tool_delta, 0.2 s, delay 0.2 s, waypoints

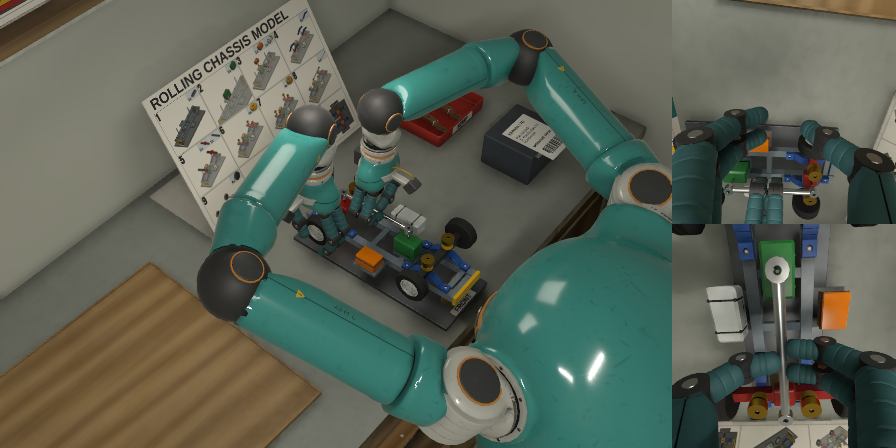R 57 1201 1111, 0 100 0, -61 0 -79, 3, tips 0 -12 129, 12 9 130, -12 9 130. L -46 1143 1007, 0 100 0, -78 0 62, 30, tips 0 24 145, 12 -22 146, -12 -23 147. Base. Camera 1315, -1 74 67, 100 1 0

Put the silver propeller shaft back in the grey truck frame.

R499498504500500500497t500503498i500497498m500498499 L499501500500500501499t500500500i500500500m500500500 B500500500
